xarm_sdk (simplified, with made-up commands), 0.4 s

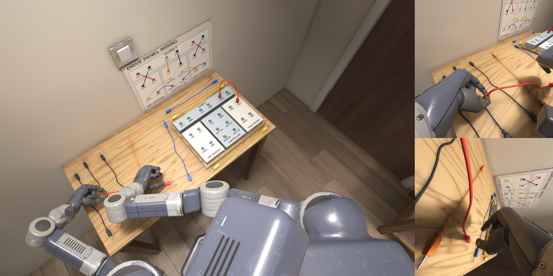R 432 153 54, -2 -64 -76, 100 -3 0, 10, tips 15 29 125, 15 65 126, 6 43 74, -10 40 66, -21 39 60. L 438 375 50, -2 -57 -82, -100 3 0, 0, tips 15 -37 125, 16 -59 125, 6 -45 63, -10 -43 57, -22 -42 51. Base. Camera 92 40 957, 44 -12 -89, -32 -95 -3
right.set_servo_cartesian([431.6, 152.5, 53.6, 180.0, 40.2, 88.3])
right.set_gripper_position(88)
right.move_thumb(15.3, 29.0, 124.7)
right.move_index(15.1, 64.6, 125.7)
right.move_middle(6.3, 43.4, 73.9)
right.move_ring(-10.0, 40.2, 66.1)
right.move_little(-21.5, 39.2, 59.8)
left.set_servo_cartesian([437.8, 375.2, 50.4, -179.9, -35.0, -91.9])
left.set_gripper_position(3)
left.move_thumb(14.6, -36.6, 125.1)
left.move_index(15.9, -59.1, 125.3)
left.move_middle(6.5, -44.8, 63.2)
left.move_ring(-9.9, -42.9, 56.6)
left.move_little(-21.7, -41.9, 51.1)
base.move(0.0, 0.0, 0.0)

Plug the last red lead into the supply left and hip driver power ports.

right.set_servo_cartesian([422.7, 149.2, 42.0, 180.1, 40.2, 89.3])
right.set_gripper_position(85)
right.move_index(14.9, 64.3, 125.7)
right.move_middle(6.2, 43.5, 74.1)
right.move_ring(-10.0, 40.7, 66.2)
right.move_little(-21.3, 39.2, 60.0)
left.set_servo_cartesian([437.8, 375.2, 50.4, -179.9, -35.1, -91.9])
left.set_gripper_position(0)
left.move_thumb(15.8, -45.6, 122.6)
left.move_index(17.1, -50.5, 122.5)
left.move_middle(6.5, -44.9, 63.0)
left.move_ring(-10.0, -43.1, 56.6)
left.move_little(-21.4, -41.9, 51.1)
